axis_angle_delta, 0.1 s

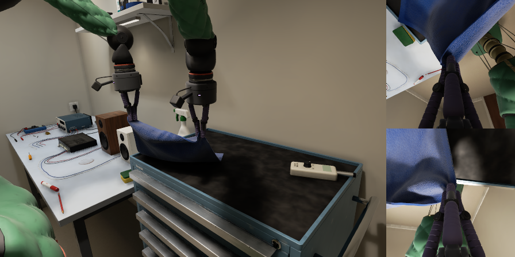R 579 -21 1122, 2 8 -100, 61 -79 -5, 7. L 496 218 1153, 1 1 -100, -9 -100 -1, 5. Camera 136 -477 1331, 64 71 -29, 73 -68 -7

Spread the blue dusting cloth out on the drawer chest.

right position: -3.4 -2.1 7.2; rotation: -0.19 0.11 -0.98 9.7; gripper: 0.6
left position: -0.6 -1.3 5.5; rotation: -0.14 0.97 0.18 0.2; gripper: 0.0
